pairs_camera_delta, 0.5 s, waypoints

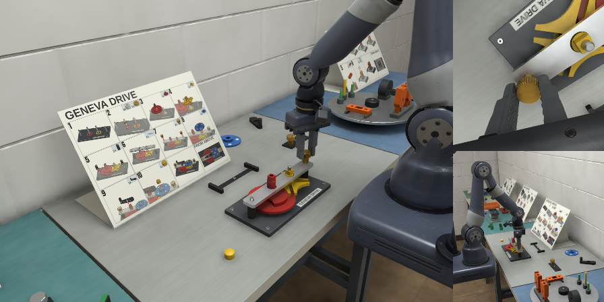R 212 4 981, 5 89 46, -90 24 -37, 25. Base. Camera 1406, -4 -89 -46

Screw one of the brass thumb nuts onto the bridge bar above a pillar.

position x=+0 y=-1 z=+0 rotation rx=+2.8 ry=+54.6 rz=+28.1 grip=-25 | base forward=+0 left=+0 turn_left=+0.0
